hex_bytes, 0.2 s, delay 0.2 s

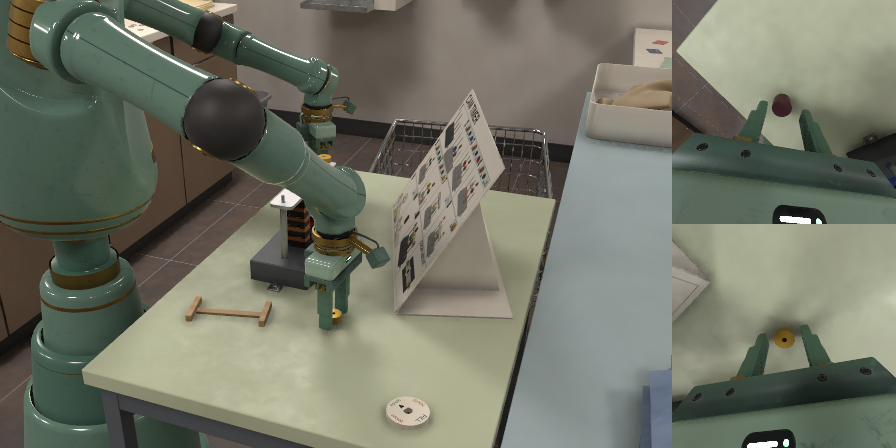R -1 647 988, -1 100 0, -45 0 -89, 46. L -38 614 1522, 0 100 0, 36 0 -93, 46. Base. Camera 662, 0 44 90, 100 0 0

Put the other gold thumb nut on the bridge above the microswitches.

800800800800800800E4880080080080080080095F800800800
